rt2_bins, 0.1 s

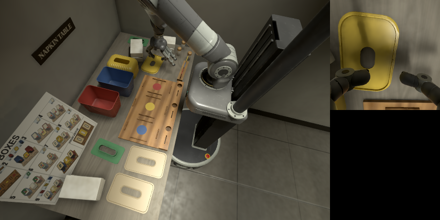R 422 -267 66, 0 1 -100, -100 3 0, 48, tips 0 -36 158, 30 123 159, 0 34 160, -30 125 157. Base. Camera 204 553 836, 7 -48 -88, -96 -26 7

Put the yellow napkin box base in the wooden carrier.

0 128 128 119 128 128 124 175 128 128 128 128 128 128 128 128 128 128 128 128 128 128 128
